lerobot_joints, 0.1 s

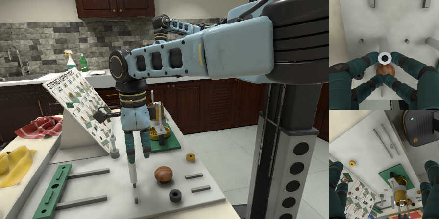R joints 89 89 -76 126 -75 87 59, 378 -294 249, 9 24 -97, -94 35 0, 112, tips 18 -66 131, 19 66 131, -19 66 131, -19 -66 131. L joints 82 62 -92 108 -97 82 -34, 453 263 112, 0 0 -100, 16 -99 0, 12, tips 18 15 131, 19 -14 130, -19 -6 128, -19 6 127. Torso joints 760. Base. Camera 398 680 377, -3 -94 -34, -100 5 -4
{"right_j1.pos": 89.0, "right_j2.pos": 88.7, "right_j3.pos": -76.2, "right_j4.pos": 126.2, "right_j5.pos": -74.7, "right_j6.pos": 87.4, "right_j7.pos": 59.4, "right_grip.pos": 100, "right_thumb_x.pos": 18.4, "right_thumb_y.pos": -66.2, "right_thumb_z.pos": 130.8, "right_index_x.pos": 18.6, "right_index_y.pos": 66.1, "right_index_z.pos": 131.1, "right_middle_x.pos": -18.6, "right_middle_y.pos": 66.0, "right_middle_z.pos": 131.3, "right_ring_x.pos": -18.6, "right_ring_y.pos": -66.1, "right_ring_z.pos": 131.2, "left_j1.pos": 81.7, "left_j2.pos": 61.6, "left_j3.pos": -91.7, "left_j4.pos": 107.8, "left_j5.pos": -96.6, "left_j6.pos": 82.4, "left_j7.pos": -33.8, "left_grip.pos": 11, "left_thumb_x.pos": 18.5, "left_thumb_y.pos": 14.8, "left_thumb_z.pos": 130.8, "left_index_x.pos": 18.6, "left_index_y.pos": -13.5, "left_index_z.pos": 130.4, "left_middle_x.pos": -18.6, "left_middle_y.pos": -6.4, "left_middle_z.pos": 127.6, "left_ring_x.pos": -18.6, "left_ring_y.pos": 6.0, "left_ring_z.pos": 127.4, "t1.pos": 760.2, "forward.pos": 0.0, "left.pos": 0.0, "turn_left.pos": 0.0}

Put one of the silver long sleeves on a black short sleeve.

{"right_j1.pos": 89.0, "right_j2.pos": 88.7, "right_j3.pos": -76.2, "right_j4.pos": 126.2, "right_j5.pos": -74.7, "right_j6.pos": 87.4, "right_j7.pos": 59.4, "right_grip.pos": 100, "right_thumb_x.pos": 18.4, "right_thumb_y.pos": -66.2, "right_thumb_z.pos": 130.8, "right_index_x.pos": 18.6, "right_index_y.pos": 66.2, "right_index_z.pos": 131.2, "right_middle_x.pos": -18.6, "right_middle_y.pos": 65.9, "right_middle_z.pos": 131.3, "right_ring_x.pos": -18.6, "right_ring_y.pos": -66.2, "right_ring_z.pos": 131.2, "left_j1.pos": 82.2, "left_j2.pos": 61.8, "left_j3.pos": -91.3, "left_j4.pos": 108.2, "left_j5.pos": -96.1, "left_j6.pos": 83.3, "left_j7.pos": -33.8, "left_grip.pos": 0, "left_thumb_x.pos": 18.5, "left_thumb_y.pos": 5.1, "left_thumb_z.pos": 127.5, "left_index_x.pos": 18.6, "left_index_y.pos": 2.0, "left_index_z.pos": 124.0, "left_middle_x.pos": -18.6, "left_middle_y.pos": -0.7, "left_middle_z.pos": 125.2, "left_ring_x.pos": -18.6, "left_ring_y.pos": 0.4, "left_ring_z.pos": 124.9, "t1.pos": 760.2, "forward.pos": -0.1, "left.pos": 0.0, "turn_left.pos": 0.0}
